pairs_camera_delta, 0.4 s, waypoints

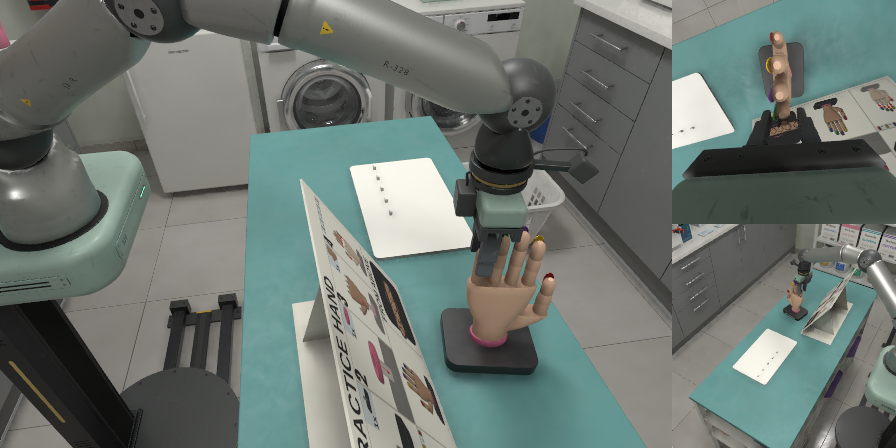R 195 42 603, 5 77 64, -9 64 -76, 36. Base. Camera 623, -5 -77 -64

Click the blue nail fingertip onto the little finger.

position x=+0 y=-11 z=-9 rotation rx=+0.5 ry=+0.0 rz=+0.0 grip=+24 | base forward=+0 left=+0 turn_left=+0.0
